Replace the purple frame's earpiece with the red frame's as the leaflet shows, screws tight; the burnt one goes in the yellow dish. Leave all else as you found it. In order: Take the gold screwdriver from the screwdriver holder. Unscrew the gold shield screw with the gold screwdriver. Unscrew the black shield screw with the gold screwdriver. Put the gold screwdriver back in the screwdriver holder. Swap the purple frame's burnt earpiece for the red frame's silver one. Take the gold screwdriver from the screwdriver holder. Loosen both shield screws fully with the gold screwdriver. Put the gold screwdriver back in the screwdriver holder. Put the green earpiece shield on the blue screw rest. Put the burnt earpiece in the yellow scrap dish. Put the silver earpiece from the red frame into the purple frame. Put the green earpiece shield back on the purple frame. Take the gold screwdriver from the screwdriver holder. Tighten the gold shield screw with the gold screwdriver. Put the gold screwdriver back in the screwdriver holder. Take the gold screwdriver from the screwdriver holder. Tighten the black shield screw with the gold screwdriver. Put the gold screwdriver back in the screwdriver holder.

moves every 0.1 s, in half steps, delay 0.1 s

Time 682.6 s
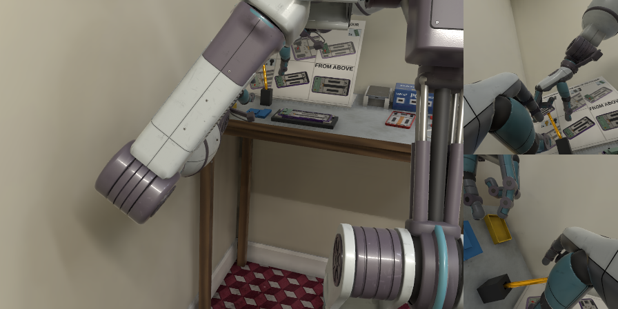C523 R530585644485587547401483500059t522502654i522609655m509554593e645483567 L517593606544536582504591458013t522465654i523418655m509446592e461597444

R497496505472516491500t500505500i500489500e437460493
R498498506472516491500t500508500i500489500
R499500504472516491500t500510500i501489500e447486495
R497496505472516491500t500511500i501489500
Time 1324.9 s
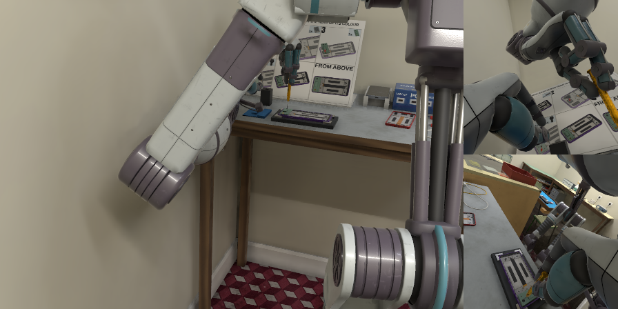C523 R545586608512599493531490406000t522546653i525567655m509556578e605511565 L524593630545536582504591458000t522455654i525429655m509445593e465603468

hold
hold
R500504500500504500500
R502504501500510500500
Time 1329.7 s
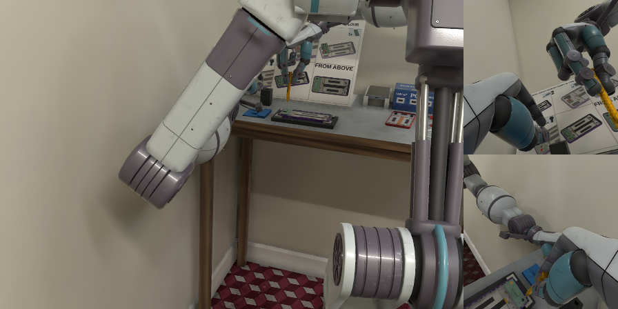C523 R546586609491599489402489486000t522546653i525567655m509556578e670517564 L524593630545536582504591458000t522455654i525429655m509445593e465603468

R499494502498490499500
R497494500500482500500
R497494498500470500500
R498496499500460500500
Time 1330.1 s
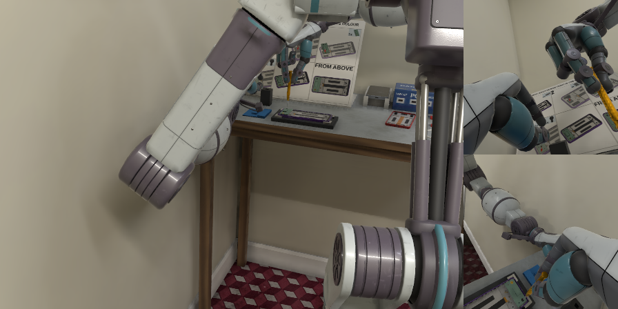C523 R546585609492599488403489479000t522546653i525567655m509556578e667517565 L524593630545536582504591458000t522455654i525429655m509445593e465603468

R497498500500448500500
R497500500500438500500
R496500499501426498500
R494500501500416497500
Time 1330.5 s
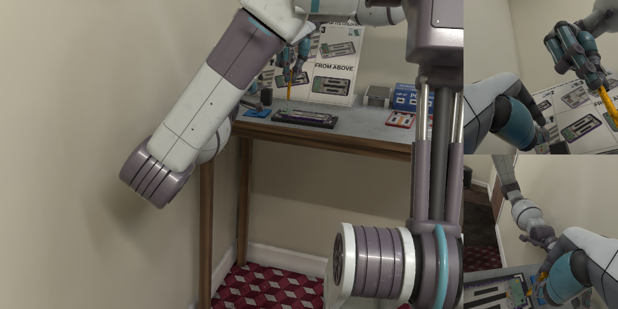C523 R546584609495599486417489446000t522546653i525567655m509556578e654520567 L524593630545536582504591458000t522455654i525429655m509445593e465603468

R493498500500412497500
R492500497501412496500
R495498497501412496500
R496498495501412496500
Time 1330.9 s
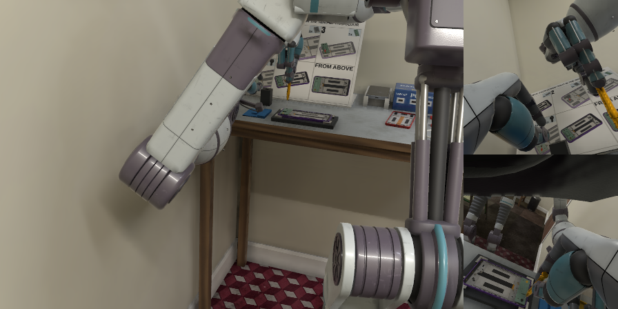C523 R545585609504599487472489405000t522546653i525567655m509556578e620518567 L524594630545536582504591458000t522455654i525429655m509445593e466603468

R496498495502414497500e398462485
R496500495502418497500e414438487
R498498499503418495500e430428485
R500498497502414497500
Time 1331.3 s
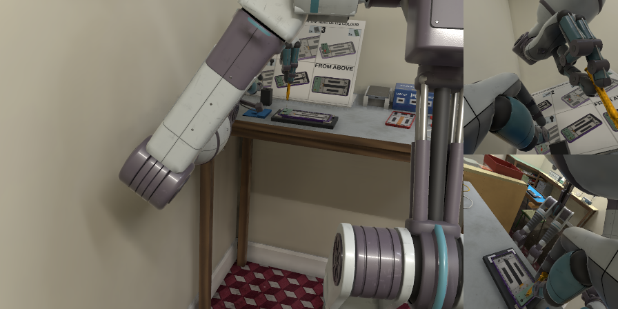C523 R545585609510599492526489404000t522546653i525567655m509556578e606512565 L524594630545536582504591458000t522455654i525429655m509445593e465603468

R502498497501412498500
R505498496501412498500e506468502
R502498497502412497500e527484507
R502500497503412500500e544498511
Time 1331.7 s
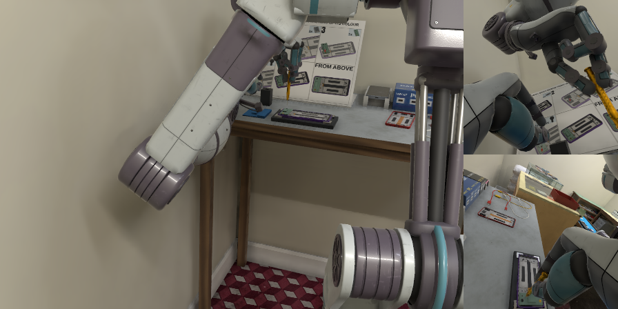C523 R545585608513599500578490439000t522546653i525567655m509556578e601502564 L524593630545536582504591458000t522455654i525429655m509445593e465603468

R502502497503412500500e559510514
R503496500503412500500e569514516
R505506496500412500500e579532516
R506498499502412501500e590538514
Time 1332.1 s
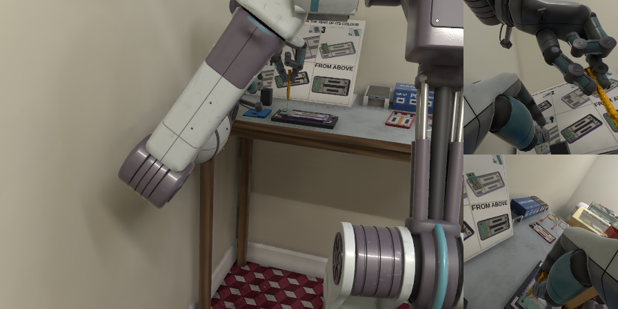C523 R545585608510599508599490499000t522546653i525567655m509556578e613503567 L524594630545536582504591458000t522455654i525429655m509445593e465603468

R504496501502412501500e596546509
R504504498502414501500e601552505
R503498502503414502500e605538500
R503502502503412502500
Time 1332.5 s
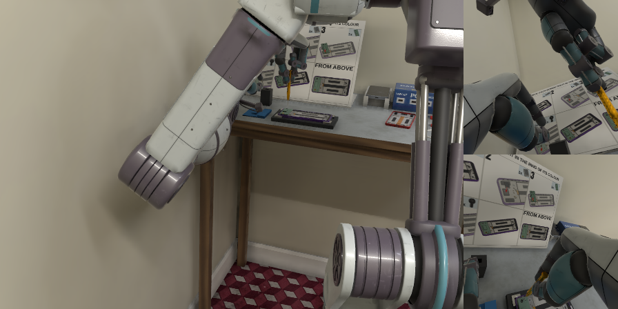C523 R546584608503599512580490559000t522546653i525567655m509556578e632512569 L524593630545536582504591458000t522455654i525429655m509445593e465603468

R504500501500412503500
R504498501500412503500e610470489
R504500501500412503500
R504500501499412504500
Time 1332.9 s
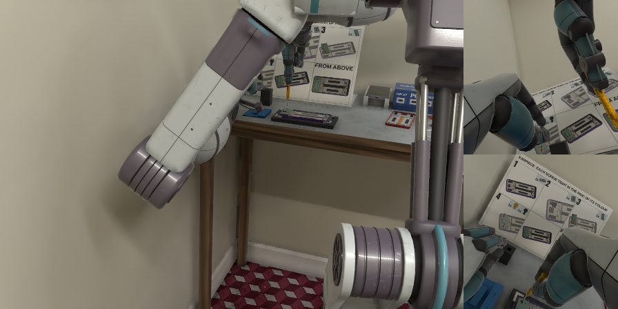C523 R546584609495599512528490595000t522546653i525567655m509556578e654509568 L524593630545536582504591458000t522455654i525429655m509445593e465603468

R503500502499412504500
R502500501499412504500
R502500501498418503500
R502498504497428505500
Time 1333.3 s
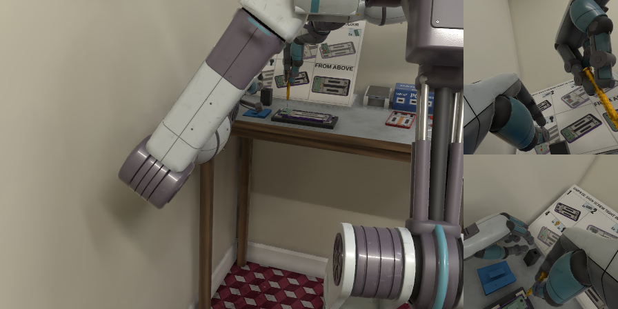C523 R546585609490599507464490593000t522546653i525567655m509556578e672504564 L524593630545536582504591458000t522455654i525429655m509445593e465603468

R502496504497440505500
R500496503498450506500
R500498503499462504500
R500498503499474502500
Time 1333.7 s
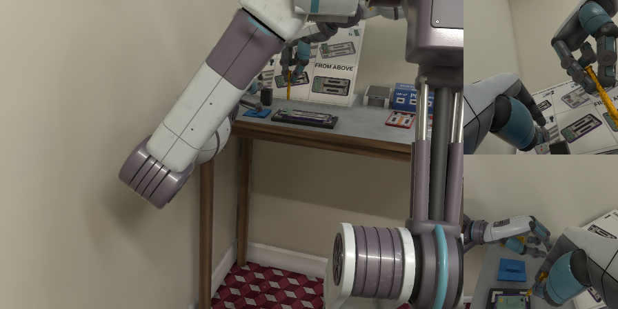C523 R546585609487599500427490567000t522546653i525567655m509556578e677495562 L524593630545536582504591458000t522455654i525429655m509445593e465603468

R500500503
R500502500499500502500
R501506498499506502500
R500504500499508502500
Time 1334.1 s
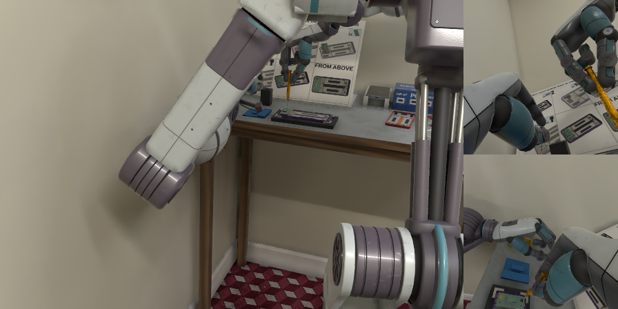C523 R546585609487599499420490559000t522546653i525567655m509556578e676492562 L524594630545536582504591458000t522455654i525429655m509445593e465603468

hold
R500500500500502500500
R500498500
hold
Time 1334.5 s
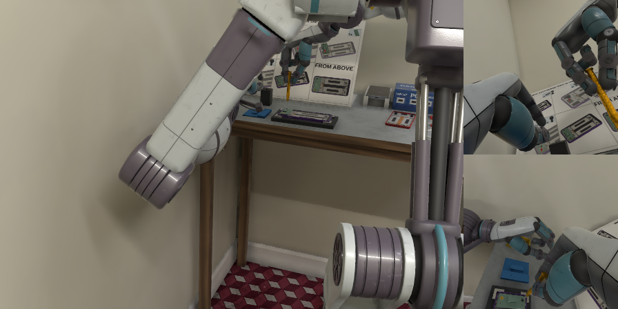C523 R546585609486599499422490562000t522546653i525567655m509556578e677493562 L524593630545536582504591458000t522455654i525429655m509445593e465603468

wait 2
R501502498
R501504498
R500504500
R500504500
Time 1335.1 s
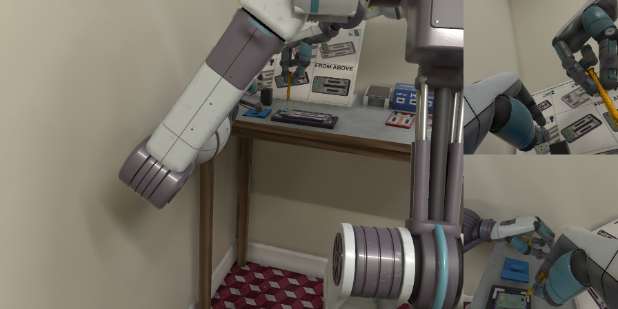C523 R546585609486599499422490562000t522546653i525567655m509556578e677494562 L524593630545536582504591458000t522455654i525429655m509445593e465603468

hold
R500504500
hold
hold
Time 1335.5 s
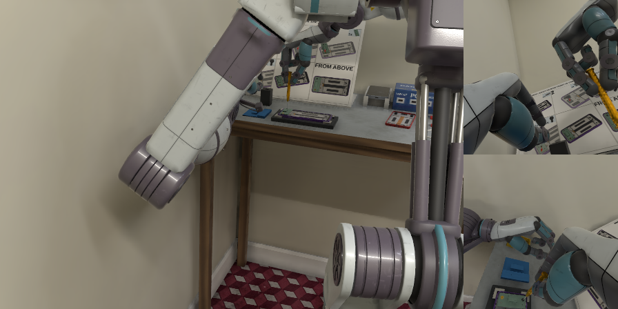C523 R546586609486599499422490562000t522546653i525567655m509556578e677494562 L524593630545536582504591458000t522455654i525429655m509445593e465603468

R498504499500504500500
R498504499500510500500e499506502
R498506499500514500500
R500506500498518499500
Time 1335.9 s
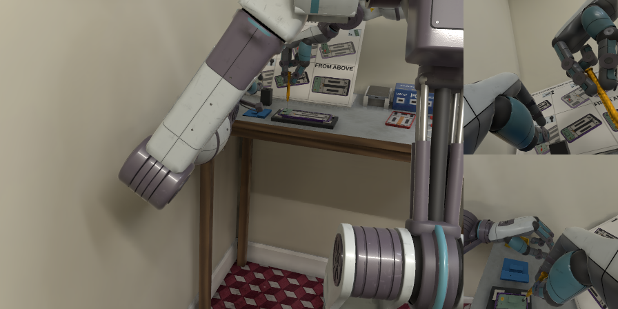C523 R546586609486599499425490566000t522546653i525567655m509556578e677494562 L524594630545536582504591458000t522455654i525429655m509445593e465603468

R501504498498522499500
R501504498500524500500
R500504500501526498500
R500504500501526498500
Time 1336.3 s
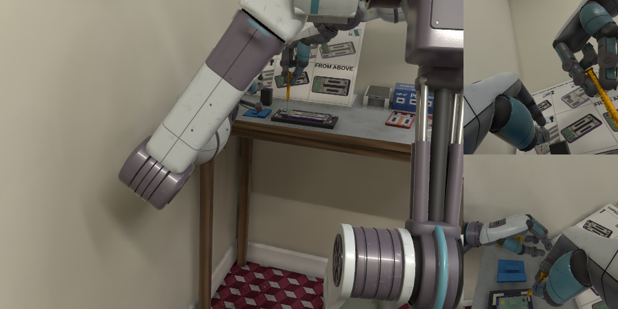C523 R546586609486599501437490577000t522546653i525567655m509556578e678499562 L524593630545536582504591458000t522455654i525429655m509445593e465603468

R498504499500524500500
R500504500500524500500
R500506500501526498500
R498506499501526498500
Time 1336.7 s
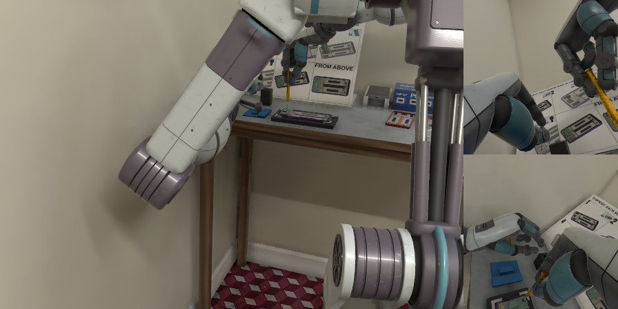C523 R546586609486599503452490587000t522546653i525567655m509556578e677503563 L524593630545536582504591458000t522455654i525429655m509445593e465603468

R498504499500526500500
R500504500500526500500
R500504500501524498500t502518494
R500506500501524498500
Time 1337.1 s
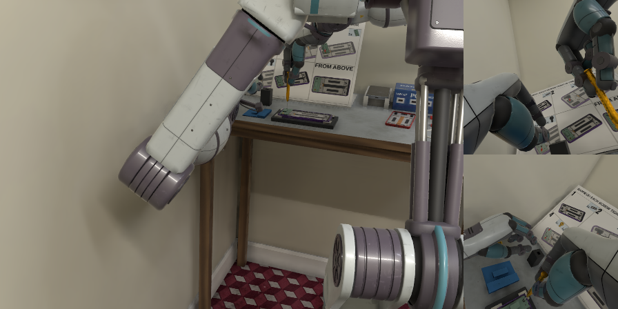C523 R546586609487599506469490595000t522546653i525567655m509556578e674506564 L524593630545536582504591458000t522455654i525429655m509445593e465603468

R498506499500526497500
R498506499500526497500
R500506500501526498500
R500506500500526500500
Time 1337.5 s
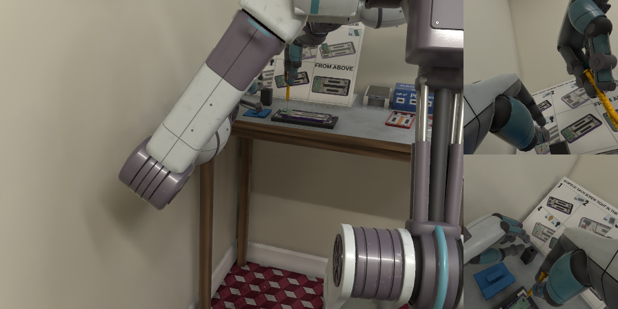C523 R546586608489599508487491599000t521546653i525567655m509556578e669508565 L524593630545536582504591458000t522455654i525429655m509445593e465603468

R500506500500526500500
R500506500500524497500
R498506499500524497500
R498506499501526498500
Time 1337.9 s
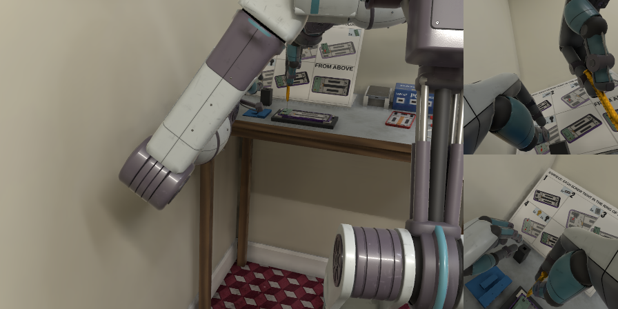C523 R546586608490599510508491599000t521546653i525567655m509556578e662510567 L524593630545536582504591458000t522455654i525429655m509445593e465603468

R498506499501526498500
R500506500500526497500
R500506500498526499500
R498506499500526500500
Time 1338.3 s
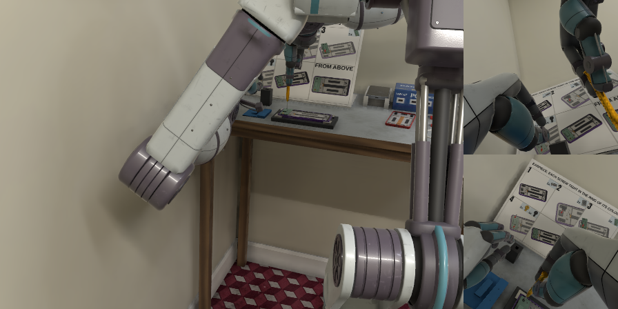C523 R546586608492599511524491597000t521546653i525567655m509556578e657512568 L524593630545536582504591458000t522455654i525429655m509445593e465603468

R500506500501524498500
R500506500500524497500
R500506500498526499500
R500506500498526499500
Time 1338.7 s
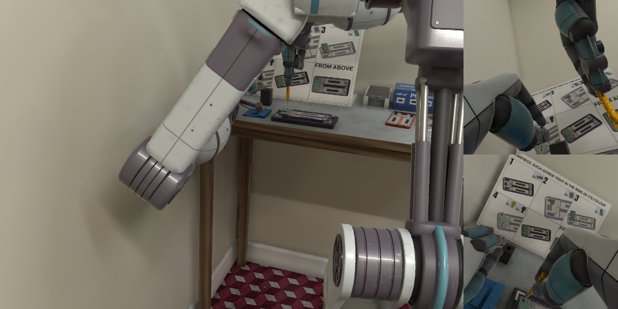C523 R546586608494599513541491591000t521546653i525567655m509556578e651514568 L524593630545536582504591458000t522455654i525429655m509445593e465603468

R499506502501526498500
R500506500501526498500
R498506499500524497500
R498506499498524499500
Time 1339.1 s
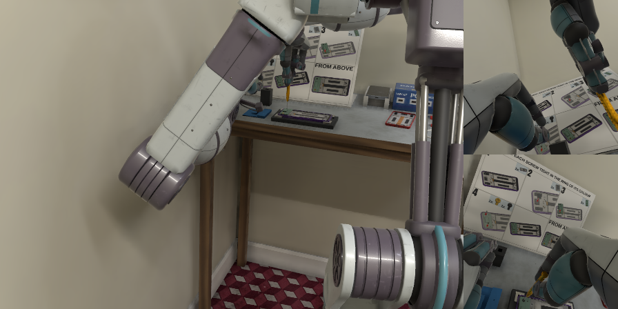C523 R546586608497599514558491581000t521546653i525567655m509556578e645516569 L524593630545536582504591458000t522455654i525429655m509445593e465603468

R498506499498526499500
R500506500500526500500
R499506502501526498500
R497504500500524497500
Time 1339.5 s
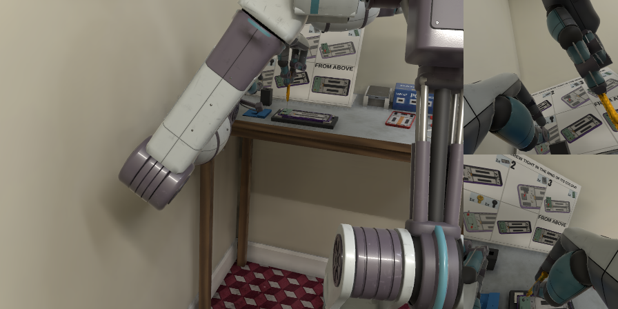C523 R546586608499599514572491569000t521546653i525567655m509556578e639519569 L524593630545536582504591458000t522455654i525429655m509445593e465603468

R500504500498522499500
R502506501500522500500
R502506501500518500500
R500504500500512497500e484496499
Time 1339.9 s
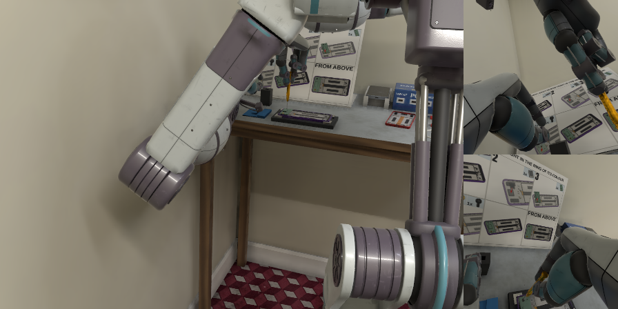C523 R546586608502599514582491557000t521546653i525567655m509556578e634521568 L524593630545536582504591458000t522455654i525429655m509445593e465603468

hold
R500506500500502500500t504518494
hold
hold
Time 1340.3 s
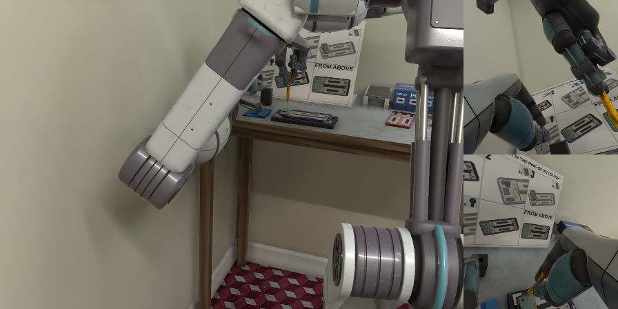C523 R546586608503599513584491553000t522546653i525567655m509556578e632521568 L524593630545536582504591458000t522455654i525429655m509445593e465603468

hold
R499504502500504500500e494490501
R499504502500508500500e487484501
R499506502498514499500e480480501
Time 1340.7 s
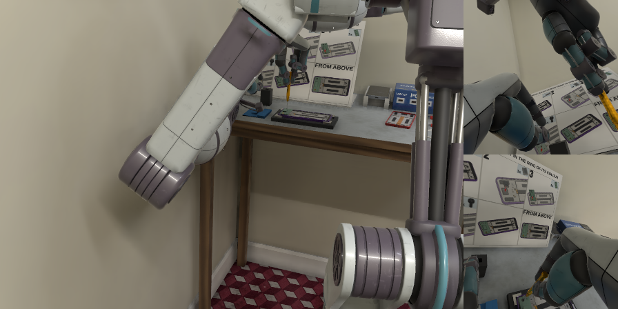C523 R546586608503599514585491552000t522546653i525567655m509556578e632520568 L524593630545536582504591458000t522455654i525429655m509445593e465603468

R499506502498518499500e474476502
R499506502500522500500e472474502
R499506502500524500500e470474501
R499506502498526499500e470476498
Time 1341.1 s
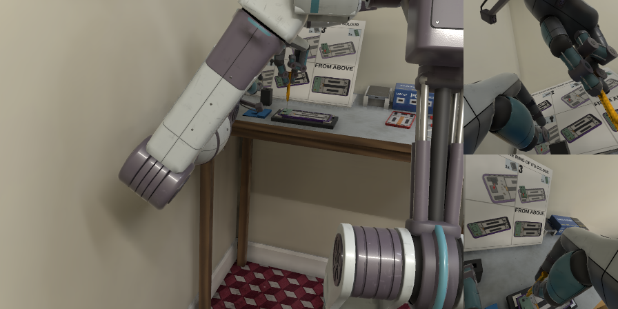C523 R546586608504599513591491539000t522546653i525567655m509556578e627515569 L524593630545536582504591458000t522455654i525429655m509445593e465603468

R502506501498526499500e470478498
R500506500498526499500e471480497
R500506500498526499500e472484498
R499506502500526500500e472484498
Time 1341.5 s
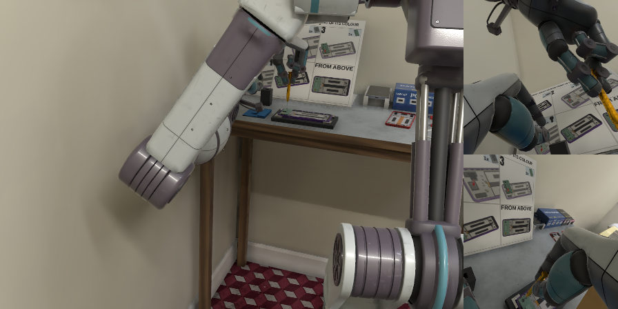C523 R546586608507599512597490521000t522546653i525567655m509556578e621510568 L524593630545536582504591458000t522455654i525429655m509445593e465603468

R499506502500526500500e473488496
R499506502498526499500e475488494
R499506502498524499500e475490494
R499506502498524499500e476492496
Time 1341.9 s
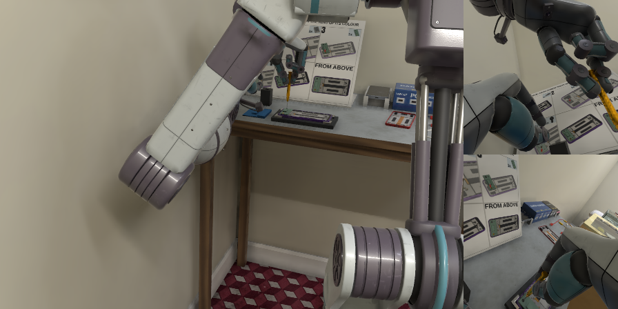C523 R546586608509599510600490502000t522546653i525567655m509556578e615506568 L524593630545536582504591458000t522455654i525429655m509445593e465603468

R499506502500526500500e479494495
R500506500500526500500e479496495
R500506503499526502500e479496495
R499506502497526500500e479498495
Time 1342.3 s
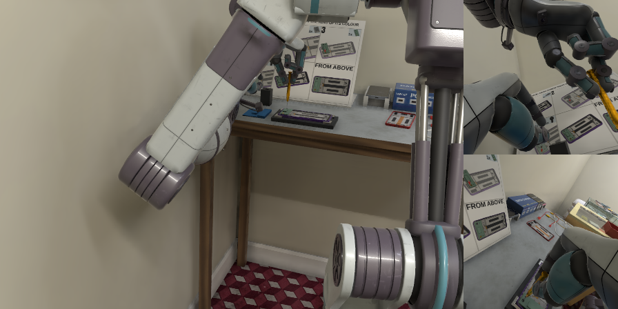C523 R545586608511599509598490484000t522546653i525567655m509556578e611504567 L524593630545536582504591458000t522455654i525429655m509445593e465603468

R500506500498526499500e479498495
R500506500500524500500
R500506503500524500500e483500496
R500506503498526499500
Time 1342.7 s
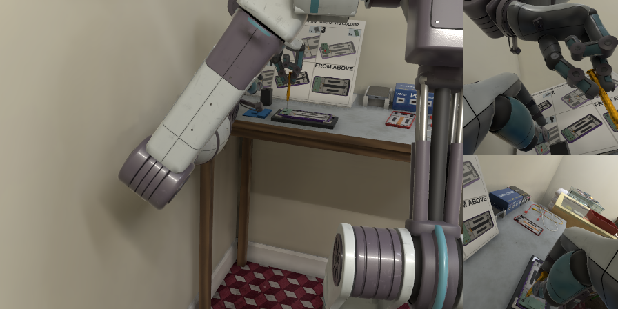C523 R545586608512599506594491466000t522546653i525567655m509556578e607504566 L524593630545536582504591458000t522455654i525429655m509445593e465603468

R499506502500526500500e483500496
R499506502499526502500
R500506503499526502500e488502496
R500506503498526499500
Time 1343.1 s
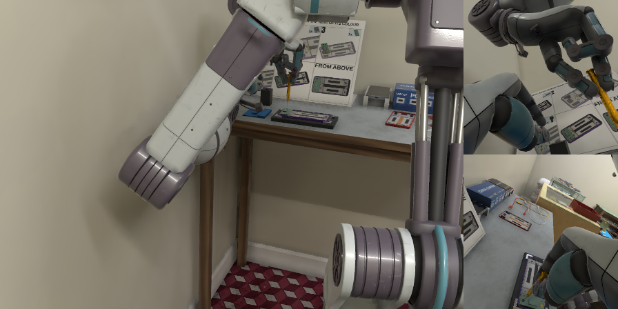C523 R545586608513599503585490449000t522546653i525567655m509556578e604504565 L524593630545536582504591458000t522455654i525429655m509445593e465603468

R500506503500524500500e488504496
R500506500500524500500
R499506502500526500500e493506500
R499506502499526502500
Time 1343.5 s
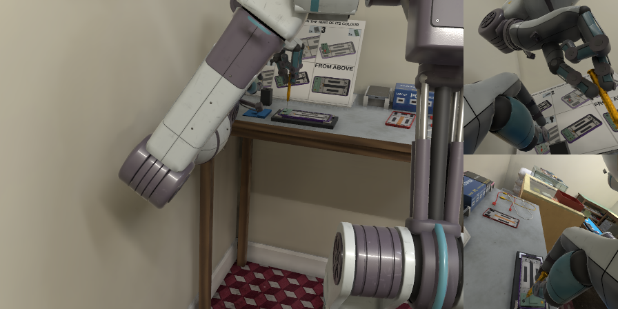C523 R545586608514599501574490434000t522546653i525567655m509556578e602504564 L524593630545536582504591458000t522455654i525429655m509445593e465603468

R500504503499526502500
R502506504498526499500e497510498
R502506501498526499500
R500504503500524500500
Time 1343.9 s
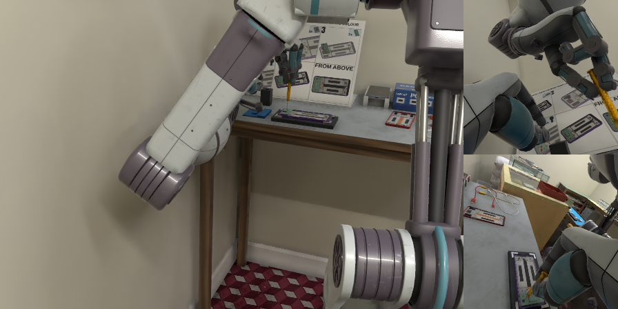C523 R545586608514599498560490421000t522546653i525567655m509556578e601506564 L524593630545536582504591458000t522455654i525429655m509445593e465604468

R500506503500524500500
R502506501500526500500
R502504501499526502500
R502504501499524502500e513522502
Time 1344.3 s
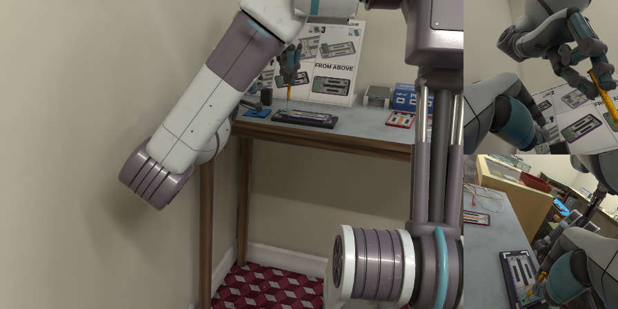C523 R545586608513599496545490411000t522546653i525567655m509556578e602507565 L524593630545536582504591458000t522455654i525429655m509445593e465604468

R500506500499520502500
R499506502500516500500
R499506502500512500500e506518502
hold
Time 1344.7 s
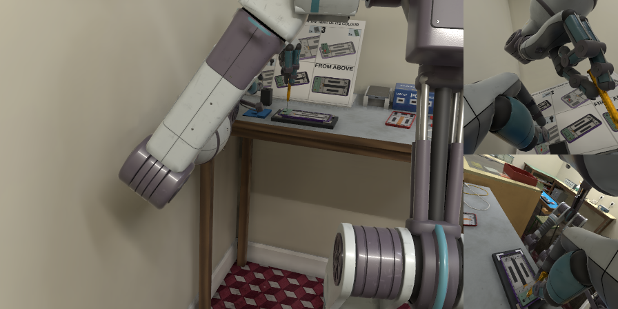C523 R545586608512599494532490406000t522546653i525567655m509556578e604510565 L524593630545536582504591458000t522455654i525429655m509445593e465603468

R502506501500502500500
hold
hold
hold
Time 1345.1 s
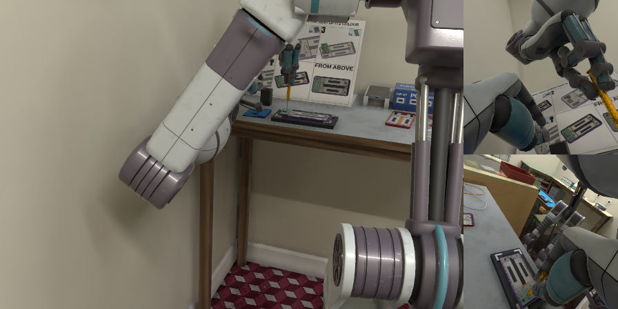C523 R545586608512599494531490405000t522546653i525567655m509556578e605512565 L524593630545536582504591458000t522455654i525429655m509445593e465603468

R502506501500504500500
R502506501500510500500
R502506501500516500500e513518502
R502506501499518502500
